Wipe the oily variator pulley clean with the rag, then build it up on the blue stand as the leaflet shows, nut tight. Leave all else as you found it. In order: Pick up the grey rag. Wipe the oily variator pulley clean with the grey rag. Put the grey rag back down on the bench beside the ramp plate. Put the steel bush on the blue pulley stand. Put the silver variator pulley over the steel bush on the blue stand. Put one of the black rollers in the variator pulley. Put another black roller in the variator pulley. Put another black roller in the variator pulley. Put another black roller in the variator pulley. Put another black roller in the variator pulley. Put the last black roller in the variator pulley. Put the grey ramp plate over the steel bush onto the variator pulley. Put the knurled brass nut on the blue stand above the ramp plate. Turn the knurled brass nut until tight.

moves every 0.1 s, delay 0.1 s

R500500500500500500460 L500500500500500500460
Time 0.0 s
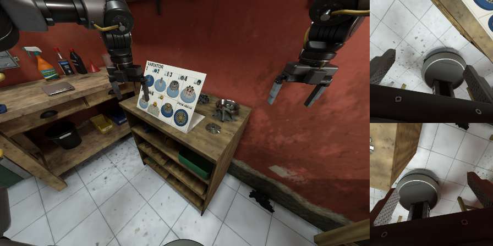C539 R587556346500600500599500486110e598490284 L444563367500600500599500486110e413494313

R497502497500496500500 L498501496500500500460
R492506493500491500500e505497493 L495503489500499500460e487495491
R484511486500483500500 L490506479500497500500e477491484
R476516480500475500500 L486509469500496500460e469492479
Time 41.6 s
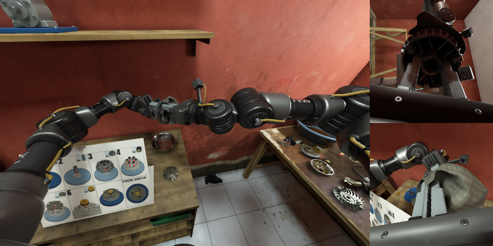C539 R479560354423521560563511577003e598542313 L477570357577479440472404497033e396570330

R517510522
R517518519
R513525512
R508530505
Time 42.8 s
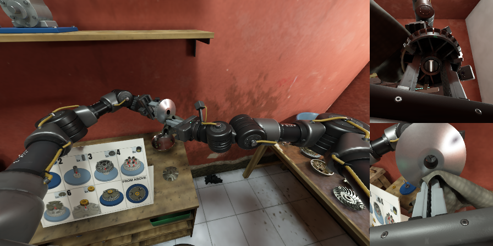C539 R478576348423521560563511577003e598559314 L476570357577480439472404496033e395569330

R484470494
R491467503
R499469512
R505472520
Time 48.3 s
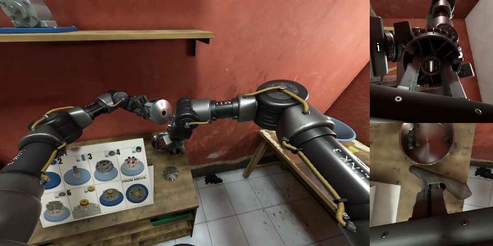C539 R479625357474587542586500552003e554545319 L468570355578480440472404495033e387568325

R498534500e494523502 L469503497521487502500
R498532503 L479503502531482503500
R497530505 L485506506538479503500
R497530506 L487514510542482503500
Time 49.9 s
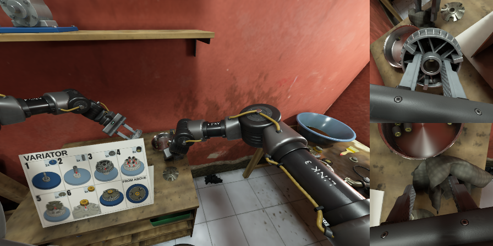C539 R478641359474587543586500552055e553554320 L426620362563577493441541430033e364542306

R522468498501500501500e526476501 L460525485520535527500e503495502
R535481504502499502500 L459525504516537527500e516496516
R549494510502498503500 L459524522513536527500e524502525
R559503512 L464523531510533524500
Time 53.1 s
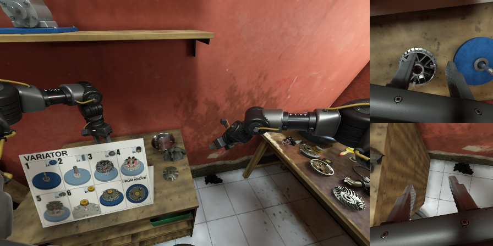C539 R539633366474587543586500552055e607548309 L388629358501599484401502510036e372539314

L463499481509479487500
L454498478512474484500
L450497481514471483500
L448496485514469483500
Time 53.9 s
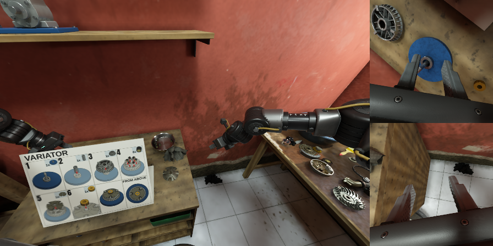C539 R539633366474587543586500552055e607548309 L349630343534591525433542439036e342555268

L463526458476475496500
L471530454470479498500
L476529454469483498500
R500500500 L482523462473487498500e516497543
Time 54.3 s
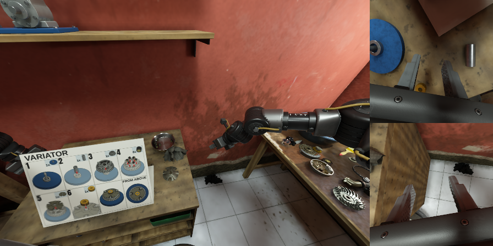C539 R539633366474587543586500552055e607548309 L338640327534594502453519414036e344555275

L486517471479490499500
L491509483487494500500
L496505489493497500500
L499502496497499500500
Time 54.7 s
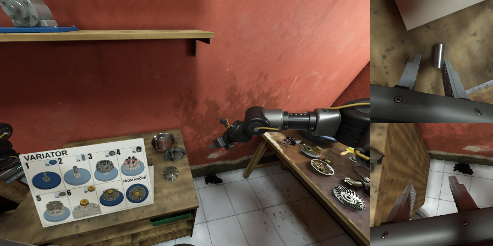C539 R539633366474587543586500552055e607548309 L334644318537592487462501407036e349556285

hold
L500500500
hold
hold
L499507496500496500500
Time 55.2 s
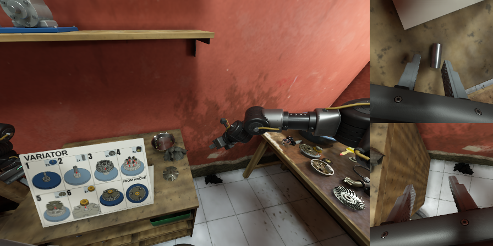C539 R539633366474587543586500552055e607548309 L334645318536592486463500407036e349556287

L497514493500492500500
L497518492500491500500
L499517494500493500500
L502516496
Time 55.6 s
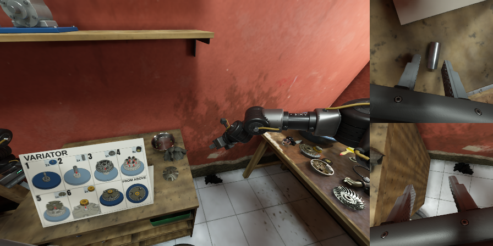C539 R539633366474587543586500552055e607548309 L333650316538592489471500404036e347559283

L504512498
L504508499
L501504500500500501464
L500501500
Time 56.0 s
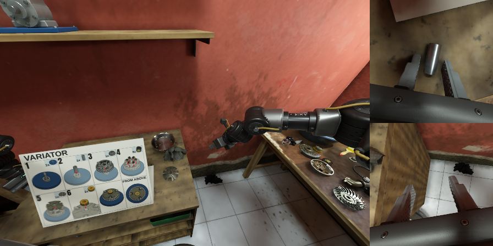C539 R539633366474587543586500552055e607548309 L334655315538592489473500404036e347560281

hold
hold
hold
hold
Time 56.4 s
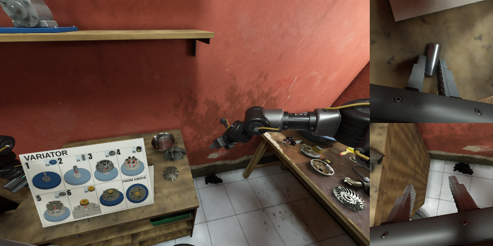C539 R539633366474587543586500552055e607548309 L334655315537592489473500404020e347560281

L500498499
L500490499
L500481501501500500500
L502473506506504500500
L504471512512509501500
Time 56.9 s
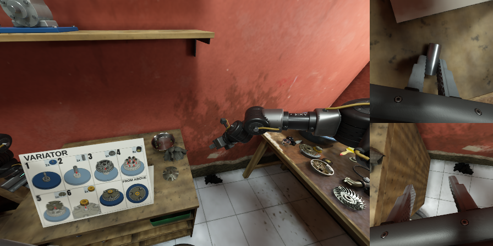C539 R539633366474587543586500552055e607548309 L334650315537592491473501404019e345558278

L506479520521515502500
L508490529529521504500
L510497535534525505500
L511498539537526505500
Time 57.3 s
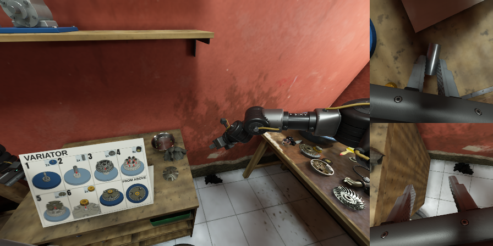C539 R539633366474587543586500552055e607548309 L337643325533594511451528417019e341559263

L512495540538526505500
L513490540539527505500
L514481541539527506500
L514474541538527508500
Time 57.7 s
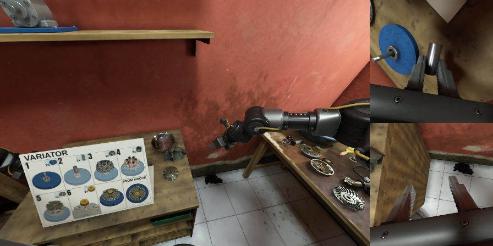C539 R539633366474587543586500552055e607548309 L342641340537582544425555463019e339561254

L515468541538527509500
L517466538537528510500
L518470532535529511500
L519477527534530513500
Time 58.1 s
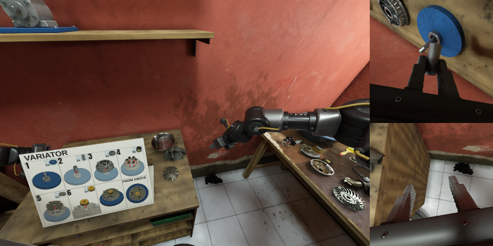C539 R539633366474587543586500552055e607548309 L348628356549559564415548521019e340561256

L521485521532530514500
L520492517529528513500
L517498512524524511500e509505531
L514503508518519509500e508510527
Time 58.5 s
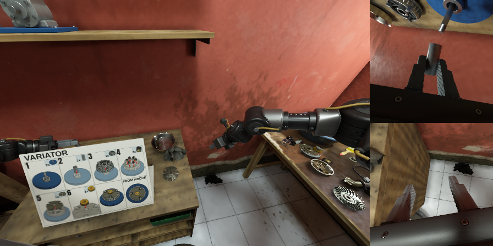C539 R539633366474587543586500552055e607548309 L355623365566543562428514568019e342561269

L508509504511510505500
L504511502505504502500
L501508500501501500500
L501503500
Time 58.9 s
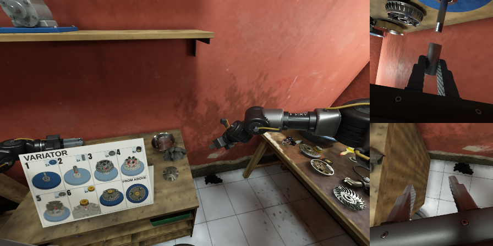C539 R539633366474587543586500552055e607548309 L358627366571539558437499578019e344565275

hold
hold
hold
L502502502497500504500
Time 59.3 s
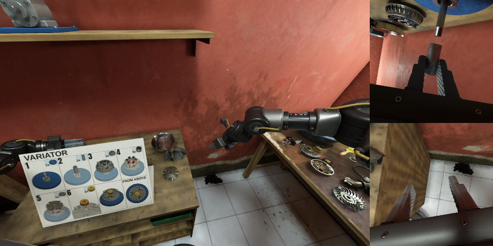C539 R539633366474587543586500552055e607548309 L358627366571539558437500578019e344565275

L503505504493500508500
L504505504492500510500e499484498
L504506502493500509500e500491500
L503506500495500506500e500497501
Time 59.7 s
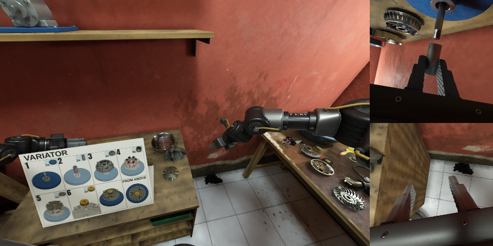C539 R539633366474587543586500552055e607548309 L359629368566552554437500578019e344560274

L501506500
L497505498
L496502498
L496501498503499497500
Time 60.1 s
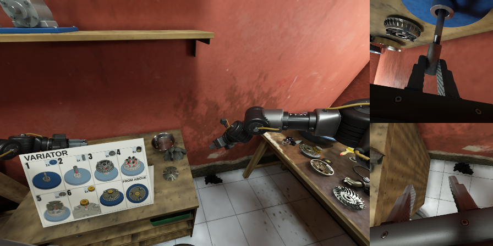C539 R539633366474587543586500552055e607548309 L359631367565554553437500578019e344561275

L497500498505500494500
L496500498507500491500
L496500498508500491500
L498502498506500493500
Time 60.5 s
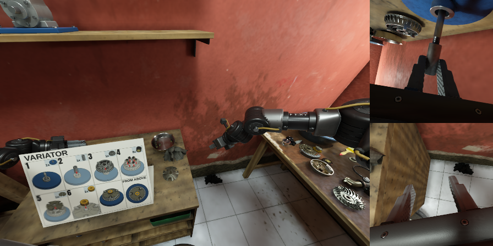C539 R539633366474587543586500552055e607548309 L358631367571542557437501578019e345567276

L500502499
hold
L501499500
hold
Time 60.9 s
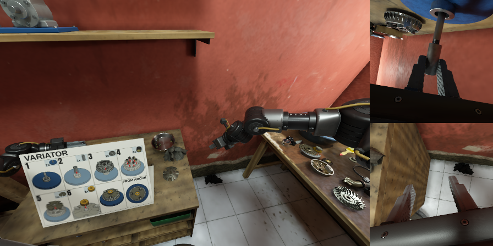C539 R539633366474587543586500552055e607548309 L358632367572539558437500578019e345569276

L500500500
hold
hold
L500507500
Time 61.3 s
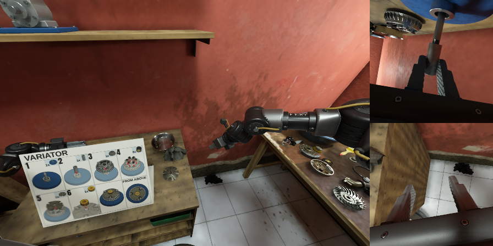C539 R539633366474587543586500552055e607548309 L358632367572539558437500578019e346570276

L500515500
L500521500
L500522500501499500500
L500521500
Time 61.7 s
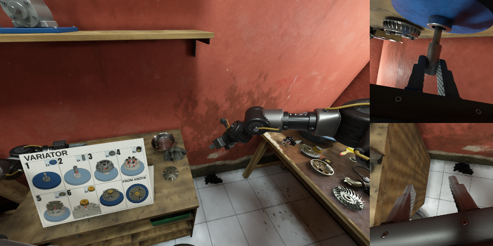C539 R539633366474587543586500552055e607548309 L358639367572539558437500578019e348576279

L500519500
L500515500
L500511500500500500517
hold
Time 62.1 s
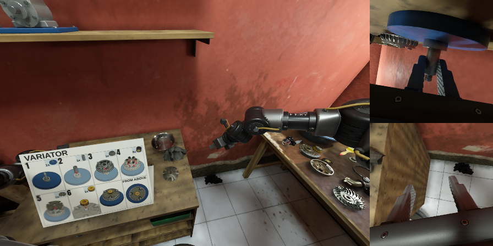C539 R539633366474587543586500552055e607548309 L358645366571539559437500577023e350583280

hold
hold
L500499499
L498492498
L495483496
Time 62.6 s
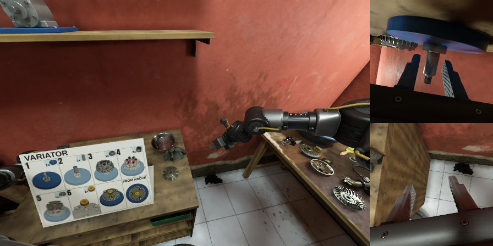C539 R539633366474587543586500552055e607548309 L358645366571538559437500577036e350583280

L492471495499500500500
L492465496498499499505
L498461507495496498500
L506462519491493496500
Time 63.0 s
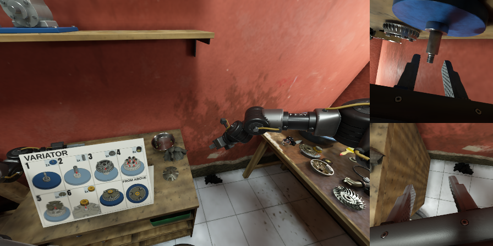C539 R539633366474587543586500552055e607548309 L355634365571539559436502577036e346570276

L513464530487491495500
L518467536484489495500
L526476535480486499500
L534488529475485505500
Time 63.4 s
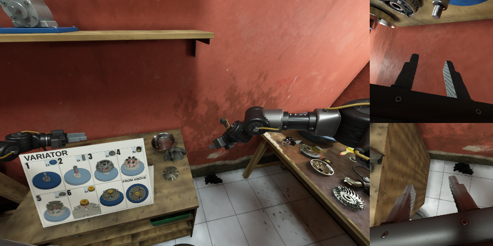C539 R539633366474587543586500552055e607548309 L361620377566545560427519565041e345559278

L539506511472486513500
L539522495471488519500e512483524
L538532483471490522500
L537534480471492523500
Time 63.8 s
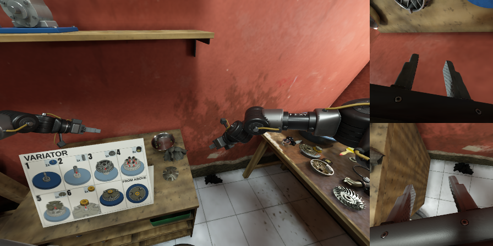C539 R539633366474587543586500552055e607548309 L376624381544576548412524541041e349552287

L537527481471491522500
L538519483471491522500
L536511486474491520500
L531507489478491517500
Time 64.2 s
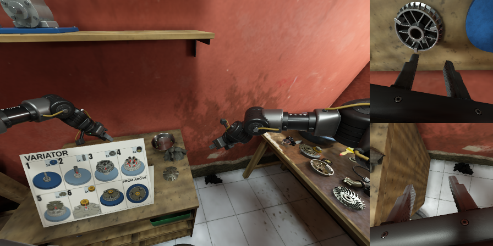C539 R539633366474587543586500552055e607548309 L391634373513598518403509524041e365546309

L521508492485493511500
L510512495492497505500
L502511498
hold
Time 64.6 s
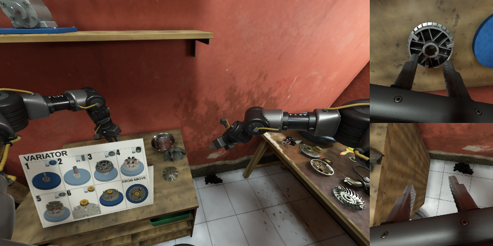C539 R539633366474587543586500552055e607548309 L397638371499600501401499516041e376546318

hold
hold
hold
hold
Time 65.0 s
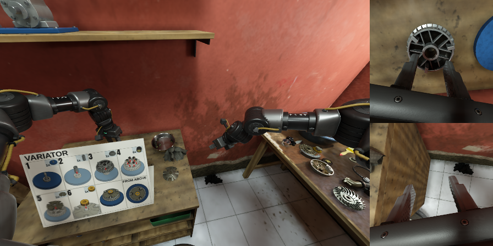C539 R539633366474587543586500552055e607548309 L397638371500600501401500516041e376546318

hold
L499500500
hold
hold
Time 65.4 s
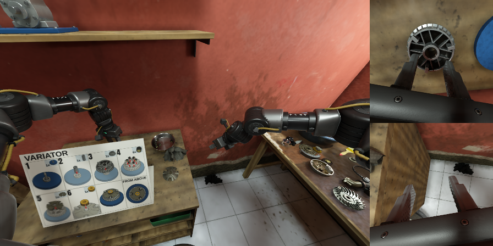C539 R539633366474587543586500552055e607548309 L397638371500600501401500516041e376546318

L500509500
L500519500
L500524500
L501522501500501500500
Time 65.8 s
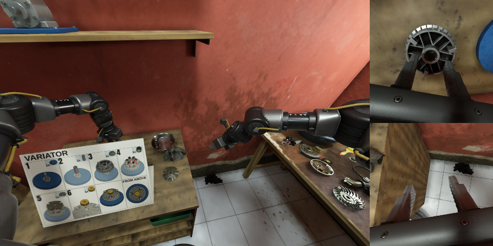C539 R539633366474587543586500552055e607548309 L397644371500600500401500516041e377549319

L501518501
L501515500
L500510499
hold
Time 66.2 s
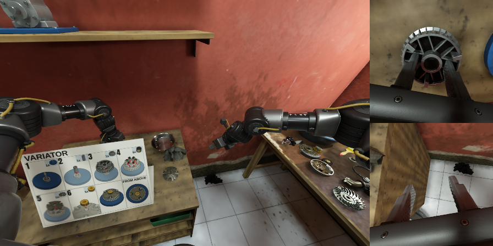C539 R539633366474587543586500552055e607548309 L398650371500600500401500517041e378553320

hold
L500501500
L500501500500500500460
hold
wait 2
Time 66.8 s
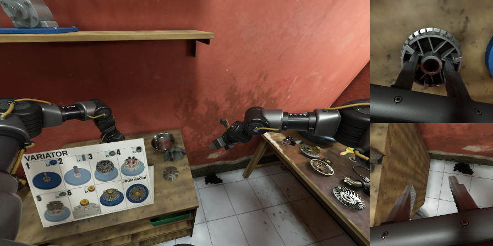C539 R539633366474587543586500552055e607548309 L398650371500600500401500517033e378553320

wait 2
L500495500
L500485500e500488499
L499471501500499500500
L497457500
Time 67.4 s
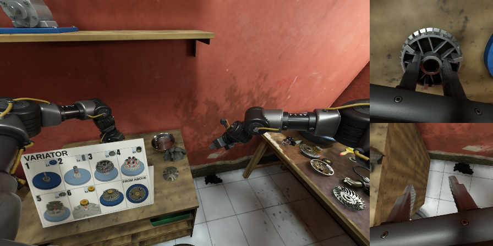C539 R539633366474587543586500552055e607548309 L398647371500600500401500517033e377549319

L485454497500494500500
L467461494500487500500
L455474492499483500500
L455486493500483500500
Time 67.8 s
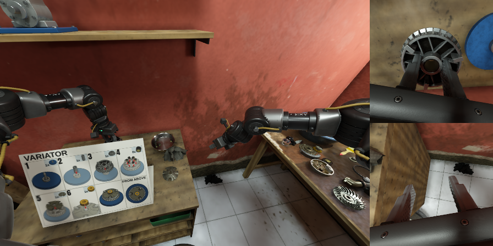C539 R539633366474587543586500552055e607548309 L389631370500600500400500505033e371542314

L465493495500486500500
L478496497500491500500
L490496499500496500500
L497497499
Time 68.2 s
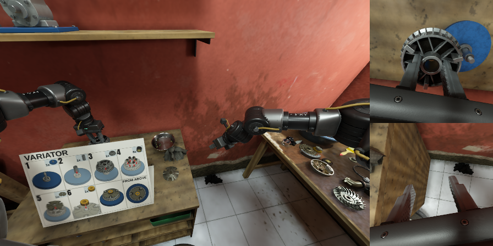C539 R539633366474587543586500552055e607548309 L377628368500600500401500488033e368542310

hold
hold
hold
L490500499500498503500
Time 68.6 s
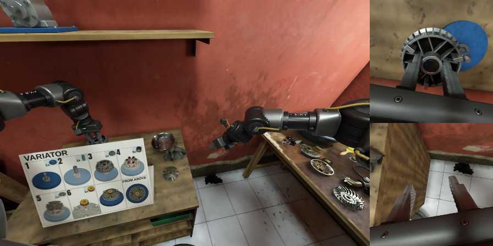C539 R539633366474587543586500552055e607548309 L376628368500600500401500488033e367542310

L479501497500496507500
L467502495499494510500
L462502494499494511500
L468505495499495510500
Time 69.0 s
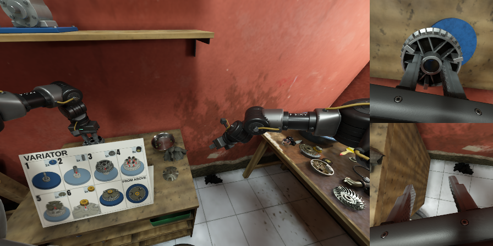C539 R539633366474587543586500552055e607548309 L366629367491600499402491482033e367543310

L479509497500497507500e502502503
L491511499500498503500
L497512499500499501500
L501510499
